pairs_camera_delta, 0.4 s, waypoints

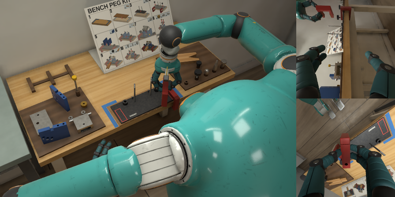R 66 -45 1078, -2 65 76, -100 -7 3, 16, tips 0 -17 145, 12 16 146, -12 16 146. L -156 205 1064, 34 -70 63, -5 66 75, 100, tips 0 59 146, 12 -58 147, -12 -57 147. Base. Camera 934, 3 -66 -75

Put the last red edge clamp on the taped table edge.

R: position x=-91 y=+122 z=-30 rotation rx=+0.5 ry=-17.8 rz=-20.6 grip=-15 thumb thumb_x=+0 thumb_y=+20 thumb_z=-9 index index_x=+0 index_y=-16 index_z=-6 middle middle_x=+0 middle_y=-15 middle_z=-6 | L: position x=+0 y=+1 z=+0 thumb thumb_x=+0 thumb_y=+0 thumb_z=+0 index index_x=+0 index_y=+0 index_z=+0 middle middle_x=+0 middle_y=+0 middle_z=+0 | base forward=+0 left=+0 turn_left=+0.0
